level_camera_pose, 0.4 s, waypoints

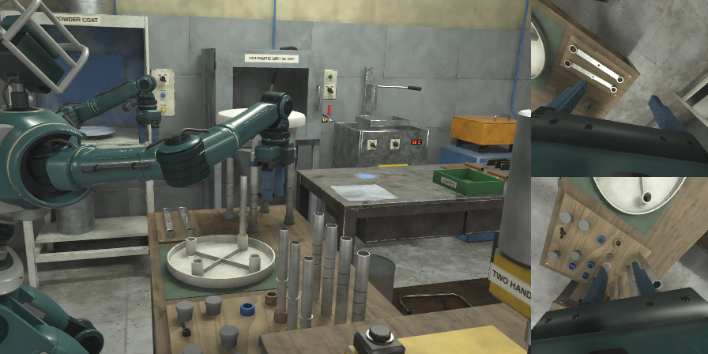R 27 319 1092, 0 100 0, 50 0 87, 44. L -412 314 1681, 0 100 0, -59 0 81, 110. Base. Camera 607, 1 25 97, 100 -2 0
R507580523500600500550500587044 L397578670500600500441500581110 B500500500

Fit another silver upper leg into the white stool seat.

R511583504500600500550500587044
